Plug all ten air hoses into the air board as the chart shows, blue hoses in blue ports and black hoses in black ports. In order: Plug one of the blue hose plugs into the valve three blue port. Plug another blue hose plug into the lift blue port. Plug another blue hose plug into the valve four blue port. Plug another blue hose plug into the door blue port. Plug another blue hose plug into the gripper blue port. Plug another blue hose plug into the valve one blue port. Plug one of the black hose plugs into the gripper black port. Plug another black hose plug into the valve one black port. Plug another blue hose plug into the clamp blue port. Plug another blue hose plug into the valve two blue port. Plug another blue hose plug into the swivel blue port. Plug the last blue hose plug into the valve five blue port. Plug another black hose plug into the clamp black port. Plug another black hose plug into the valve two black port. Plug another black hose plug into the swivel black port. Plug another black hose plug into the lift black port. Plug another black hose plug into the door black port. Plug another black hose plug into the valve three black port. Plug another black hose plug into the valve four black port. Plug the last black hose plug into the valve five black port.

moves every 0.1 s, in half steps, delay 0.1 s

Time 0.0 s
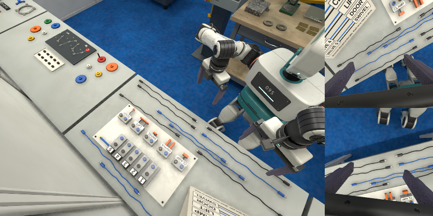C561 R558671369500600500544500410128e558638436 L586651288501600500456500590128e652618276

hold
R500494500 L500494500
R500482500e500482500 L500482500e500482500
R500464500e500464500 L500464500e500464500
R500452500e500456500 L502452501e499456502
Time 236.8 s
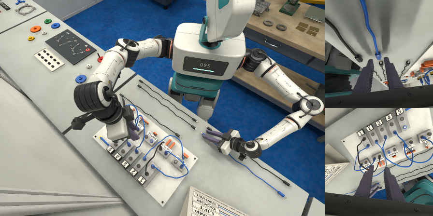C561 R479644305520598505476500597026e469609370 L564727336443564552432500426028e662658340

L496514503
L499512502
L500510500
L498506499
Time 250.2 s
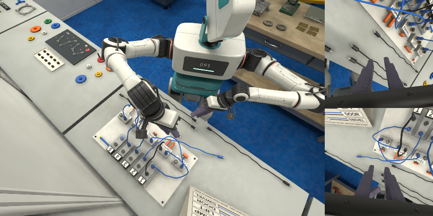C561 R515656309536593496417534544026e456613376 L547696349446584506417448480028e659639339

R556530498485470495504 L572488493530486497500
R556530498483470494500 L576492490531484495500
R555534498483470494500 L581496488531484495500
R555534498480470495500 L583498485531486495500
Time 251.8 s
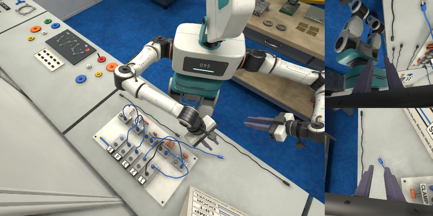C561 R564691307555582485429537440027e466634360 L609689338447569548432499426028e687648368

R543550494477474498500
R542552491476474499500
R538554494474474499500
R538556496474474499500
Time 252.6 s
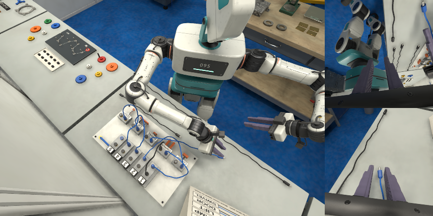C561 R582716305563575480462507408027e475653354 L609689338447570548432500426028e687648367

R510542498489490499500
R504528497
R499516497
R499506497
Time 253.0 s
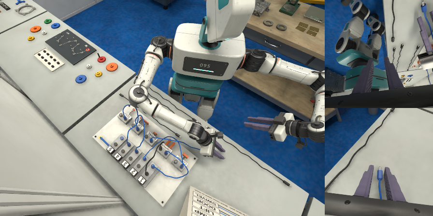C561 R584724304565573479468501405027e476658354 L609689338447570548432500426028e686648367

hold
hold
R499504497500498500500
R499508497500496500500
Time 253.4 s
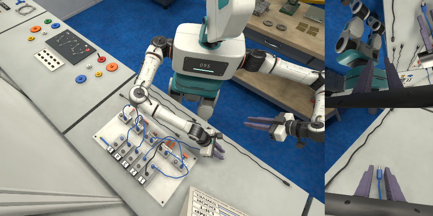C561 R584725304565573479468501405027e476658354 L609689338447570548432500426028e686648367

R500514496500494500500
R498518495497494501500
R500518496
R502516496500498500500
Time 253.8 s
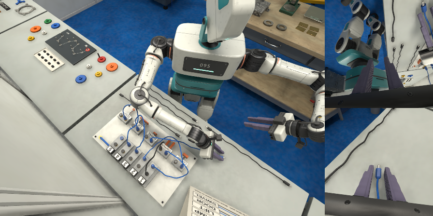C561 R584728303565573481472500404027e477662354 L609689338447570548432500426028e686648367

R503512499
R500506500
hold
hold
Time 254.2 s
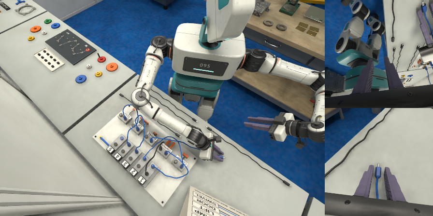C561 R584730303566573481473500404027e478664354 L609689338447570548432500426028e686648367

R500500500500500500473
hold
hold
hold
hold
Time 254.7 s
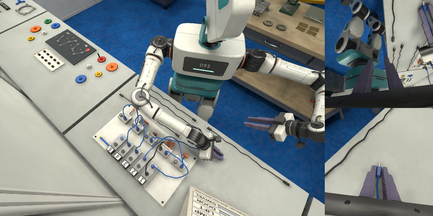C561 R584730303566573481473500404015e478664354 L609689338447570548432500426028e686648367

hold
hold
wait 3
R500494500
R503484499500502500500
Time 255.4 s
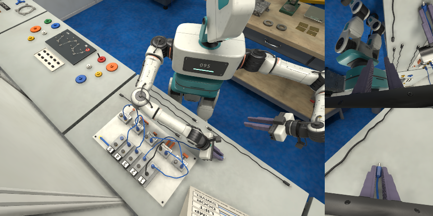C561 R584730303566573481473500404014e478664354 L609689338447570548432500426028e686648367

R507468495496508500500e500464496
R511452492494514499500
R514438489492524498500
R516428485490530497500
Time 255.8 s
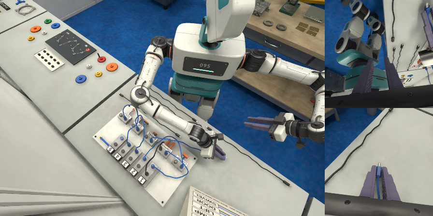C561 R585723302565572475467498406014e478657354 L609689338447570548432500426028e686648367

R516422485492532498500
R511420486494534499500
R504416482495536497500
R495414482496538498500e518450504
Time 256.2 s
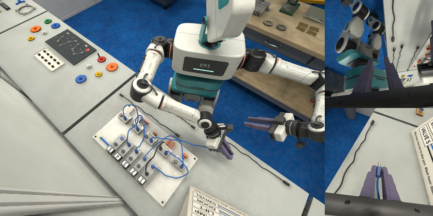C561 R588707299557570456445492417014e481642353 L609689338447570548432500426028e686648367

R488414488499538497500
R483416494503536499500
R474414494505536498500
R467412495508536497500e512440517
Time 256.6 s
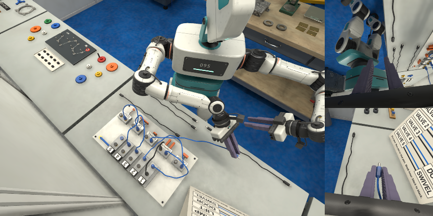C561 R586688296543568441424492435014e485631354 L609689338447570548432500426028e686648367

R464412496510536498500
R461414494511534496500 L500500500
R454420493512534494500
R447426494514534494500
